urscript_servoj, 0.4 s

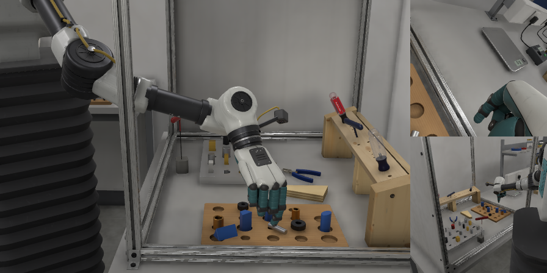R joints -3 55 62 20 -63 85, 276 -750 869, 0 0 -100, -7 -100 0, 15, tips 15 26 125, 16 68 126, 6 43 74, -10 40 66, -21 39 59. Torso joints 439. Base. Camera -265 -1407 1315, 49 81 -32, 85 -52 -1
servoj([-0.0502, 0.9611, 1.0754, 0.3552, -1.1050, 1.4919])
rq_move(215)
set_thumb([0.015, 0.026, 0.125])
set_index([0.016, 0.068, 0.126])
set_middle([0.006, 0.043, 0.074])
set_ring([-0.010, 0.040, 0.066])
set_little([-0.021, 0.039, 0.059])
set_torso([0.439])
set_base([0.000, 0.000, 0.0000])

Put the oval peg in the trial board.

servoj([-0.0021, 0.9395, 1.0244, 0.3364, -1.0941, 1.4539])
set_middle([0.006, 0.044, 0.073])
set_base([0.021, -0.028, 0.0725])
